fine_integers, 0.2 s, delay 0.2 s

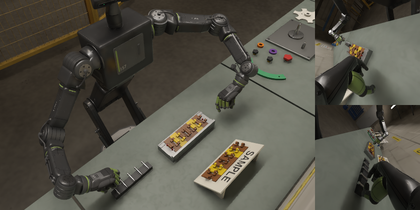R 397 -374 51, 26 25 -93, 0 97 26, 7, tips 18 31 106, 18 62 107, 6 43 74, -10 40 66, -21 39 60. L 467 269 50, 23 -11 -97, 43 90 0, 32, tips 15 -14 124, 15 -79 125, 7 -43 74, -10 -40 66, -21 -40 59. Base. Camera 872 -555 1066, -49 45 -75, 70 72 -3
39651,-37441,5123,554,28524,3722,669,1767,3111,10612,1797,6211,10734,611,4348,7417,-1026,4023,6608,-2127,3915,5976,46737,26906,5018,6337,28144,-866,3209,1503,-1419,12423,1533,-7921,12515,661,-4335,7379,-967,-4027,6578,-2097,-3952,5917,0,0,0

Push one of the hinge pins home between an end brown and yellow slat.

39417,-37407,4152,551,28522,3724,700,1763,3164,10606,1786,6230,10741,606,4349,7427,-987,4015,6584,-2145,3898,5896,46731,26927,5019,6334,28146,-866,3243,1499,-1395,12404,1532,-7993,12514,662,-4350,7353,-970,-4029,6539,-2074,-3949,5918,5,-2,0
